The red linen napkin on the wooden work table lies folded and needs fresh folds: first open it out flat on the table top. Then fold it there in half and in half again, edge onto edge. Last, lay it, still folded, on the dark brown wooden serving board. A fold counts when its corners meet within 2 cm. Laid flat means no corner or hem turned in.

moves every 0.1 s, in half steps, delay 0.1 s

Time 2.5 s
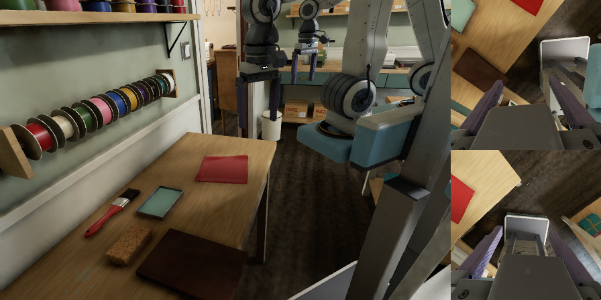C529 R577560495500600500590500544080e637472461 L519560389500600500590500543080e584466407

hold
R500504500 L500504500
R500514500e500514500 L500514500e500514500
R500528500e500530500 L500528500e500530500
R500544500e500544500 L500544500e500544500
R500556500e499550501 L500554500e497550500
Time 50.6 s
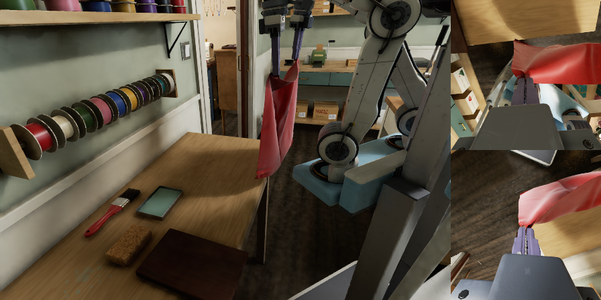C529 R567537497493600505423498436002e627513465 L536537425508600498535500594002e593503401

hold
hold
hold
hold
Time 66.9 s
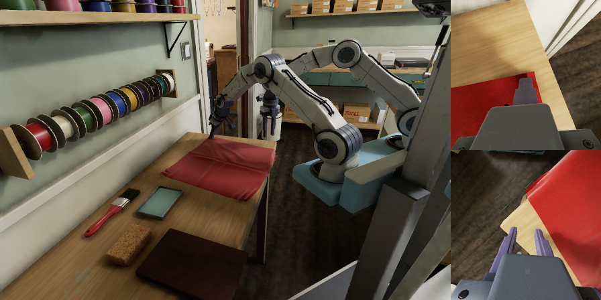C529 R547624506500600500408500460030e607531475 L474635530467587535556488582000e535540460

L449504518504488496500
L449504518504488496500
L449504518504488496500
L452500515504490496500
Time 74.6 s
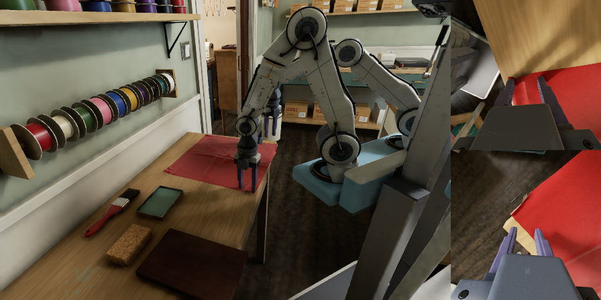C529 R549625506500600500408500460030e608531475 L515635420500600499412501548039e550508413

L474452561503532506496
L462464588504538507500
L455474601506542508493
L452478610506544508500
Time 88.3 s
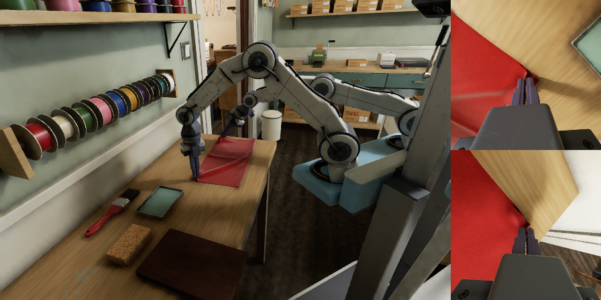C529 R491631524445580525465451580002e591561479 L467633439501600500412501452002e524526422

hold
hold
hold
R500500500500500500518 L500500500500500500518
hold
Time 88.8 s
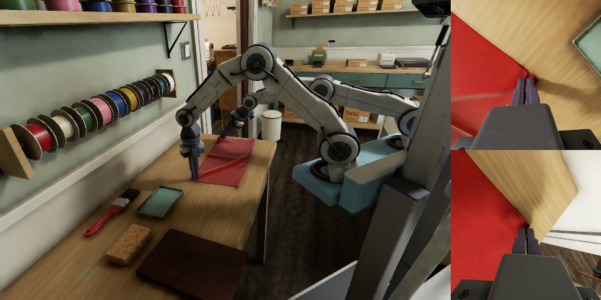C529 R491632525444579526466450580002e591563479 L466634439500600500413500451002e523527423

hold
hold
R496500507500500503500 L494500494
R489500520503500508500 L480502486
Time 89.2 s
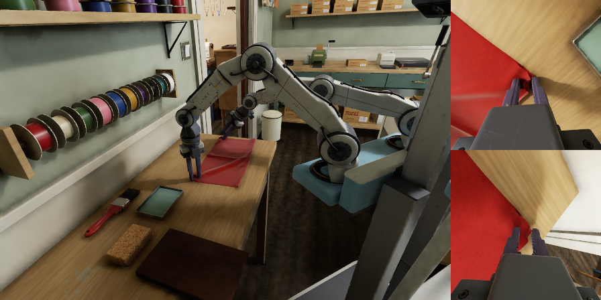C529 R491632525444579526466450580020e591563479 L466634439500600500413500451020e523527423

R485496530504500513500 L470500482
R483490529506500511500 L467496482
R495472511503500506510 L480476489500500500510
R507446484497500494500 L500446500
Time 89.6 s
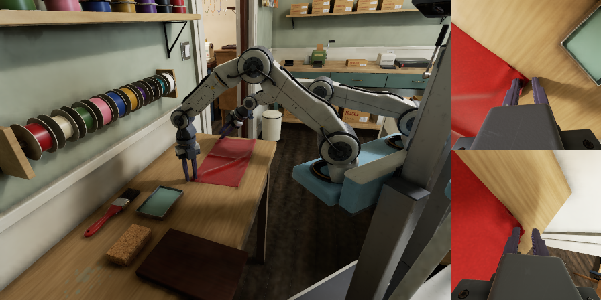C529 R488631529440575527469447579020e591565481 L462634437500600500413500451020e521529422

R518436470494500489500 L514434508
R517450471494500489500 L514446508
R511474483 L510470504
hold
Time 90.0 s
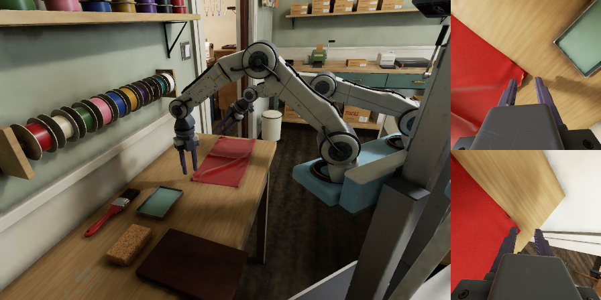C529 R490621525443578526467450580030e592558479 L463624437500600500413500451030e525525421

hold
hold
hold
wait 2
R500526500507500510479 L500500500500542500500
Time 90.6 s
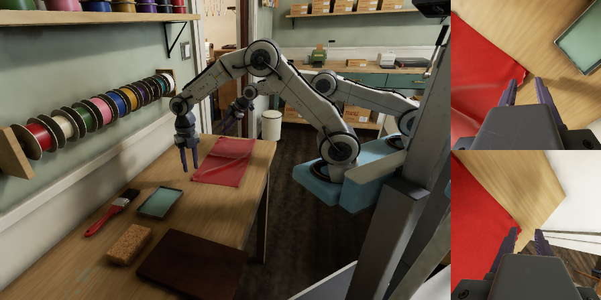C529 R491621524444579525467451580030e592558479 L463623437500600500413500451030e525524421

R500550500513500518470 L500500500500586500500
R500564500512500520500 L500500500501618501500
R497558506509500514500 L500500500501626501500
R492538514506500508500 L500500500500628500500
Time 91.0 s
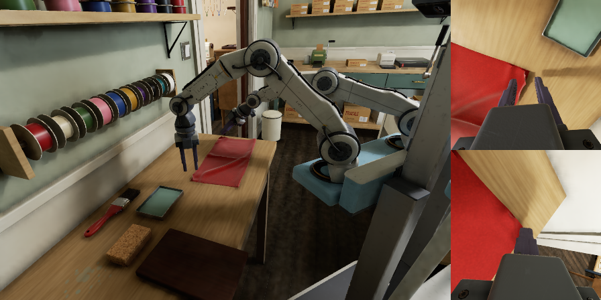C529 R491627524438573529471444577000e593555478 L463624437500600500400500490030e525524421

R488522524 L500500500500628500500
R485508527 L500500500500628500500
R486504526 L500500500500628500500
R488494519 L500500500500628500500
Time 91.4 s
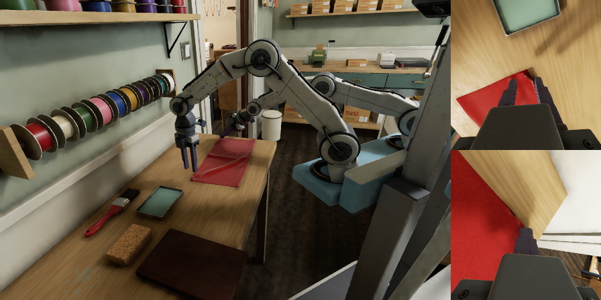C529 R489633528435570531473441576000e592561480 L463624437500600500423500563030e525524421

R493484510 L500498500500628500500
R501466496499500499500 L500498500500628500500
R507452476496500496514 L504502499500620500490
R516454440488498486507 L521520498500584500500
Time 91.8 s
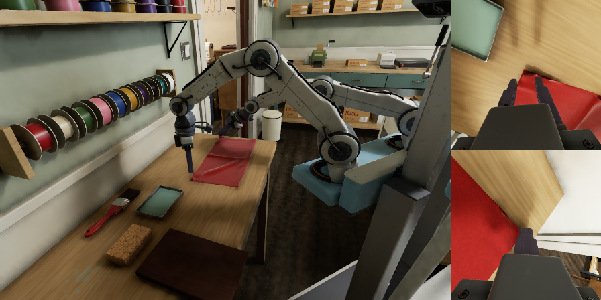C529 R487629530436570531473441576000e592561480 L463623437500600500500500600030e525524421

R524468406483498478500 L540538497500542500488
R531480385478496471505 L541552498
R533486379477496469509 L530554498
R533486376475496468500 L506542503
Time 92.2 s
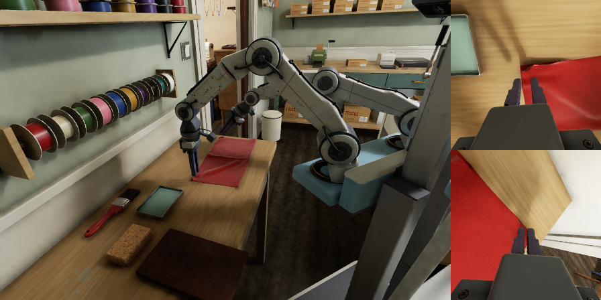C529 R491624514445581522465454581013e592552473 L469630437500600500527500596017e526524421

R532486375475496468504 L486528506
R532486375475496468500 L473516508
R532488375475496468504 L470508508
R530492374477496472500 L475498506
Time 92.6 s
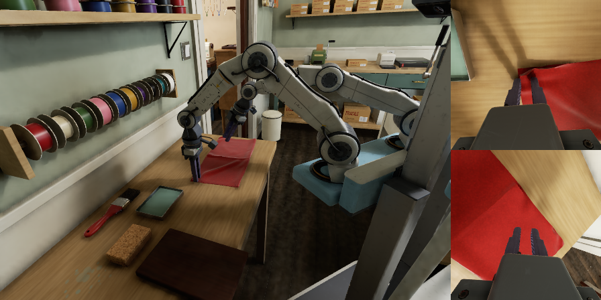C529 R496622494459591510457471585017e591550468 L467635437500600500527500596017e523527422

R526498372480496475506 L482486505499502501504
R522502371486498480500 L490476502500506503500
R519506374488498486500 L496470501503514503500
R516510374493500490500 L500474500504526504500
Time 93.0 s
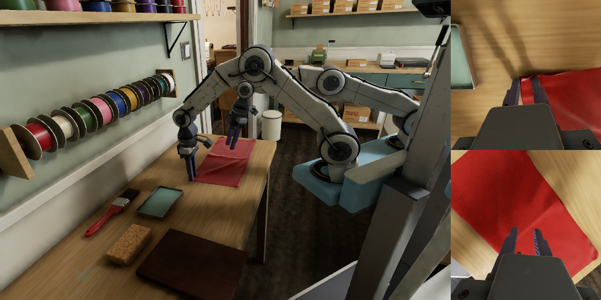C529 R501621472474596498452489587027e589551460 L464634438500600500528500596021e522528422

R515512372494500492505 L501482499506536506505
R513512371494500492500 L501486499504542507500
R514512374494500492500 L503490497504544507500
R512514381494498492500 L503490500506546508500
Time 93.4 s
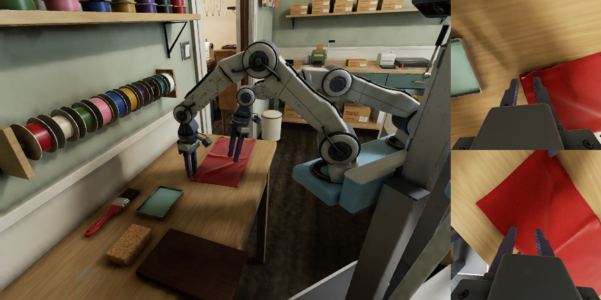C529 R503622449479598494451495587032e589549450 L464630438497600503546498589026e525525421

R511512391496498493500 L503490500506546508507
R509508419 L503490500506546508500
R506506450 L503490500504544507500
R502502477 L503490497504544507500
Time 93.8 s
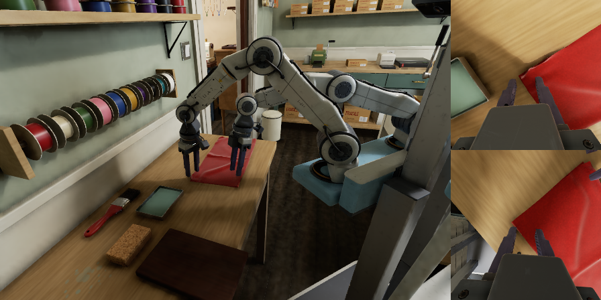C529 R505625430483598491451499587032e588552441 L464628438494599508569499572033e527523419

L501490499504542507500
R500500497 L503488497504532504500
L503486500503520503500
L503490500501510501500
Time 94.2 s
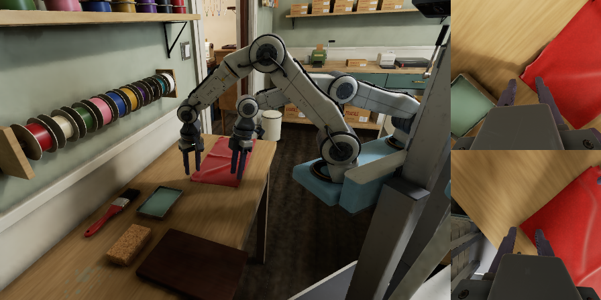C529 R505625427483598491451500587032e588552439 L465626438492599513586500552033e529521417

hold
hold
hold
R499518499 L500518500501500499500
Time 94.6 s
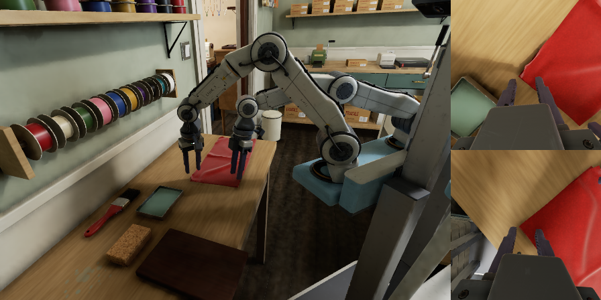C529 R505625427483598491451500587032e588552439 L465625438492599514587500549033e529520417

R499536499 L499536499
R500546497501500501500 L497546497
R500542497 L499544499501500499500
R501538499 L500538500
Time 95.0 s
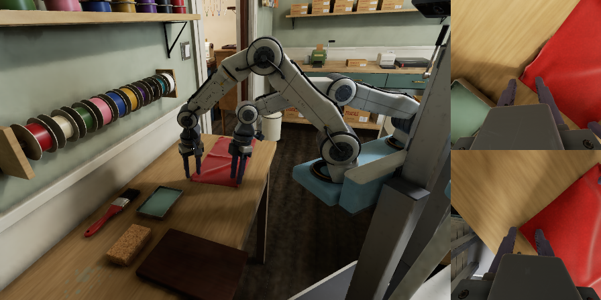C529 R505632426483598491451499587032e587554439 L465632438493599514587499549033e526523417

R500532500500502500495 L500532500501500499494
R499520501 L501520501
R497508503500500500493 L501508501500500500493
R497506506 L504506501
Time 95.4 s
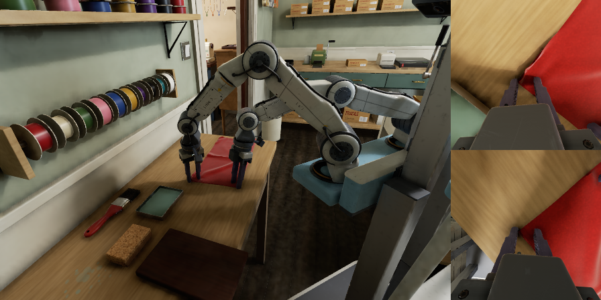C529 R505635426482598492451499587020e587555439 L465635438494599515587498549020e524525417

R497504506501500499490 L506504503500500500490
R499504507501500499490 L507504504500500500490
R499504507500500500496 L507506504500500500497
R499504507500500500500 L507506504
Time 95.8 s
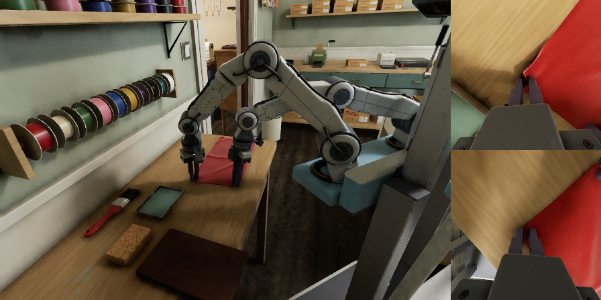C529 R504635427482598492451498587003e586556439 L466635438494599515587498549005e524525418

R497504506500500500495 L507506504
R497504506 L507504504
R497504509 L509504506500500500495
hold
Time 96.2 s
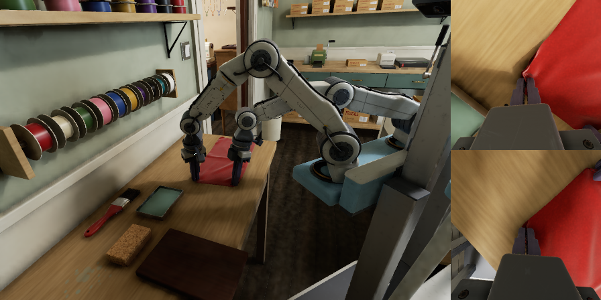C529 R503635428482598492451498587002e586557440 L467635439494599515587498549002e525524418

hold
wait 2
R502484510497508497500 L504484510497492497500
R505462518496518496500 L507462515494482494500
R505442524493524496500 L507442521494476494500
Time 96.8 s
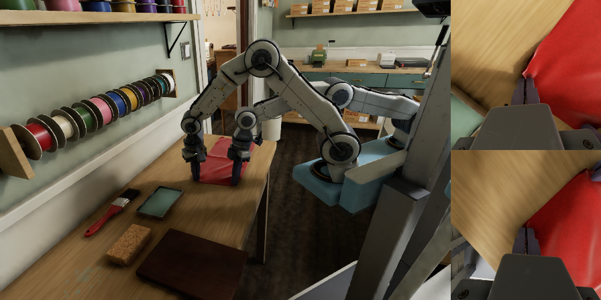C529 R503634429483598492453499588002e586556441 L467634440494599514586498551002e526523419

R505440521494524497500 L507438521494476494500
R503458514494516497500 L504458515496484496500
hold
hold
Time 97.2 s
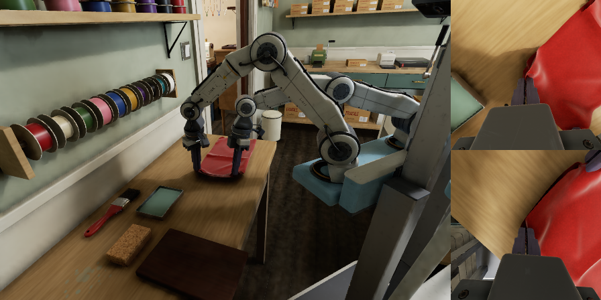C529 R504626433483598491464503593002e587553442 L468625443495599510579498561002e530521420

hold
hold
R506476520499510499500 L506476520499488499500
R511450541497522497500 L512450539497476497500
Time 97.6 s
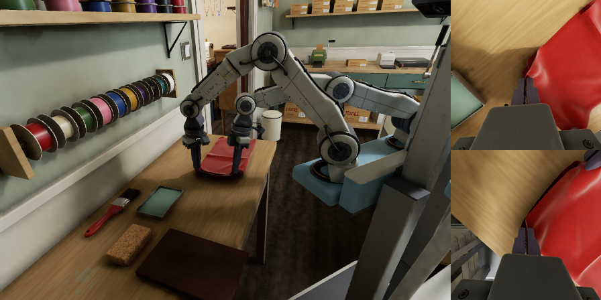C529 R504624434484598490466504594002e588552443 L469624444496599510577497563002e530520421

R517424561496534496500 L517424561497466497500
R520418569494538494500 L518416570499462496500
R523418580493542496500 L521418579497458494500
R525424589493542496500 L524424587496456493500
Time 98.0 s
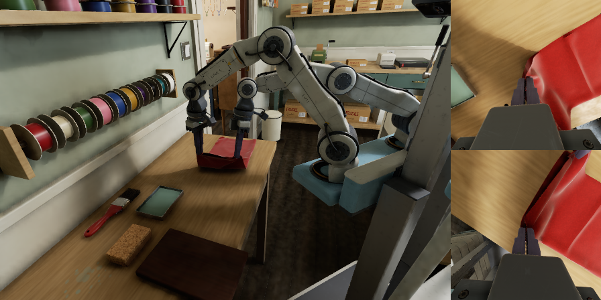C529 R508610445484598490488508599002e591545449 L472610455496600507561497579002e536517425

R527436596493542496500 L526436594496456493500
R530448601494542494500 L526448600494458494500
R530464607494542494500 L527464604494458494500
R530478610494542494500 L529480606494456494500
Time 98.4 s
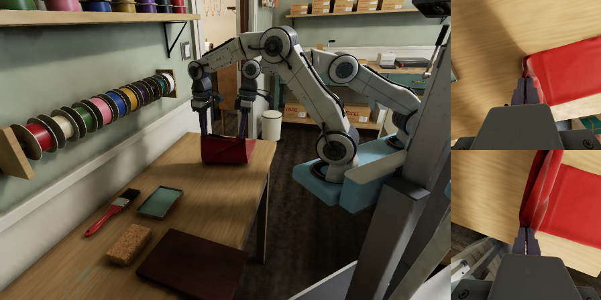C529 R512601461483598490511512599002e595540455 L476601470498600503541498591002e538518431

R530496604494544494500 L527496601496456496500
R527510599494544494500 L526512594499454499500
R527526593494544494500 L524528590500454500500
R526540592494544494500 L523540589500454500500
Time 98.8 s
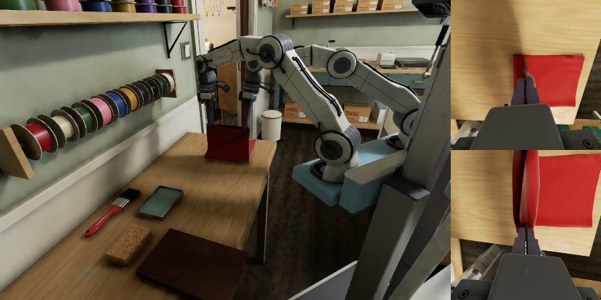C529 R518601481484598491540515590002e598538466 L481601490500600500512500599002e537525443

R524550587494544494500 L521548585500456500500
R523556583494544494500 L521554582503456500500
R523562580494542494500 L521562579503458500500
R522568577496540496500 L520568577501460501500
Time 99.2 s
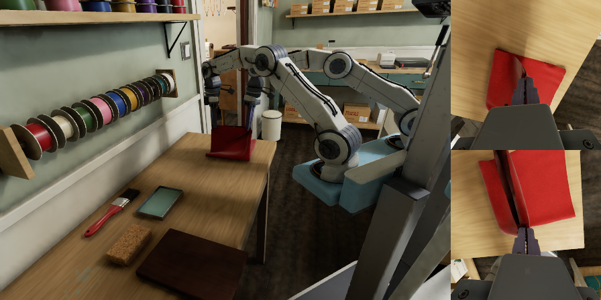C529 R522609495485598491561516578002e599540472 L485609503500600500488500599002e536531451

R521576576496540496500 L520576575500460500500
R520576569494538497500 L518576570500460500500
R515570559494532497500 L517570561501466501500
R514562549497526497500 L514562549501474501500
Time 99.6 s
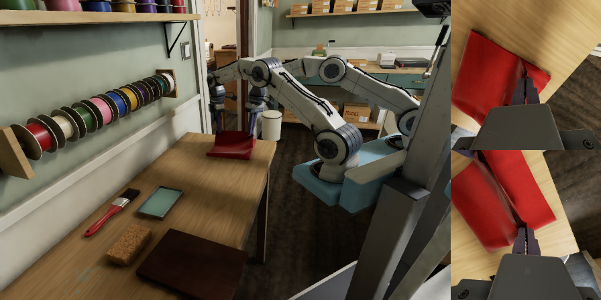C529 R526623508485598491578517560002e599545479 L488622516500600499464501593002e534542460

R511552541499520499500 L511554541501480501500
R509546534499518499500 L509548534501482499500
R507532524 L506532523
L502514510500494500500
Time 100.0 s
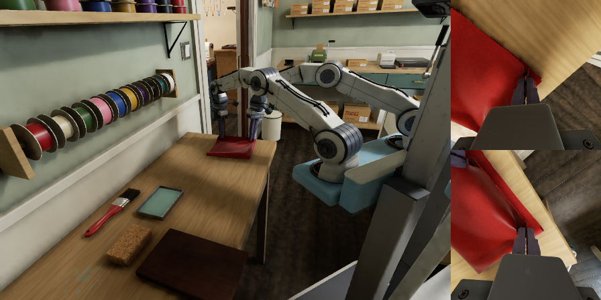C529 R527632515485599491585517549002e598551484 L491632523500600500452500588002e534551466

R501504501500502500500 L500504503501498501500
hold
hold
hold
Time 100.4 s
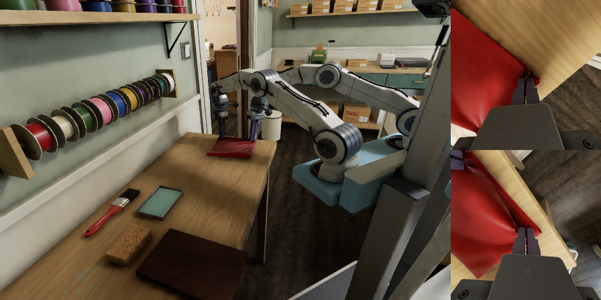C529 R528633516485599491586517548002e598552485 L491633524500600500451499587002e534552467

R503502503506500491500 L501502504506500506500
R507504504510500484516 L502504507511500511516
R506504503508500486500
L500502503506500506500
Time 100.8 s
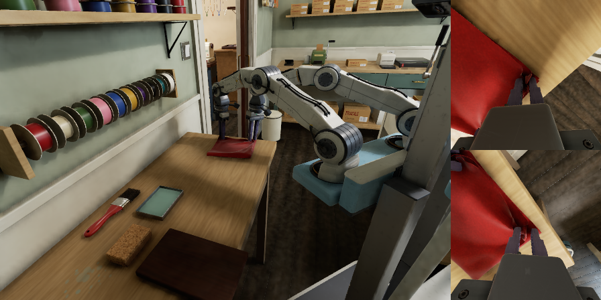C529 R528634516491600495587510549018e596554484 L491634525495600505451493587018e536548466

hold
R504500501 L500500503
R517500508 L492500517
R530498518500500500505 L482498530500500500504
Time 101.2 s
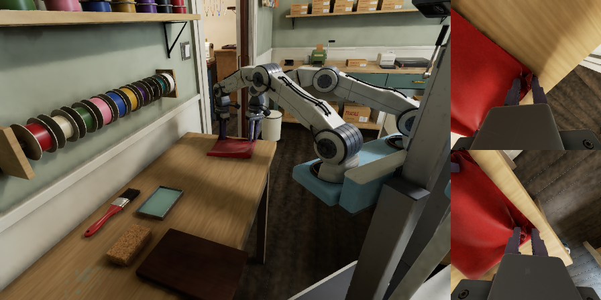C529 R529634516492600496587509549018e597554484 L490634526495600506451492587018e536548466

R530482518 L482482530
R517464511500500500511 L490464516500500500512
R494446494 L504446493
R476442485 L515442476
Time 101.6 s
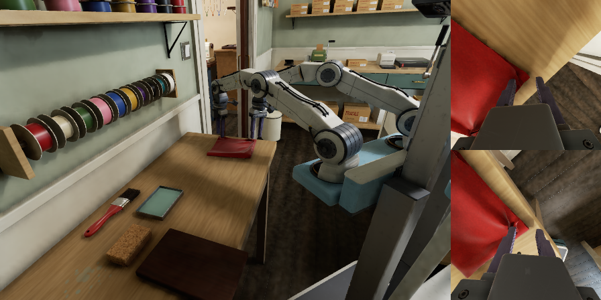C529 R533630519492600496587509549034e599550485 L488630529495600506451492587034e535553468

R474458483 L515456473
hold
hold
hold
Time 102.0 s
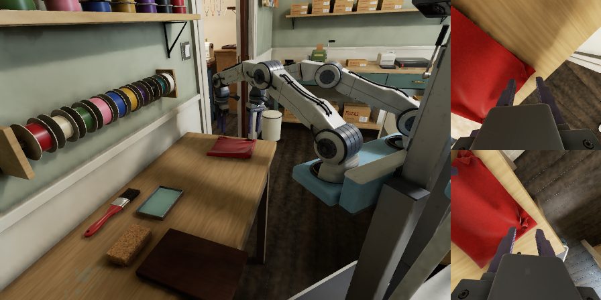C529 R529624517492600496587509549034e598551484 L490623526495600506451492587034e537545464

hold
R483518492500500500466 L510518490500500500466
R469534484 L519538480
R460550478 L524550473
R466550481 L521550476
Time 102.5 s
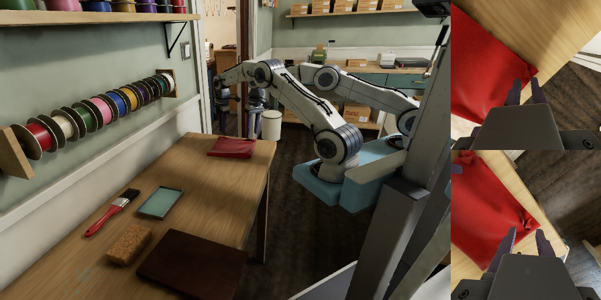C529 R527626515493600496587509548034e596555483 L492626524495600506451492587001e537543464

R481540488 L513538487
R499526499 L500524500
R516512510 L487512513
R529506519 L478508523
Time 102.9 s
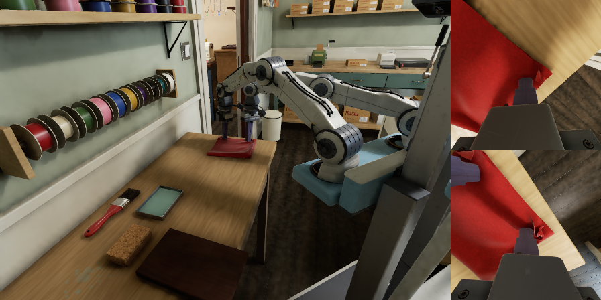C529 R523634513493600496587508549000e593562483 L494633522495600506451492587000e538542463

R539504523 L474506530
R543504525 L471504533
R541504523 L471504533
R539502523 L471502530
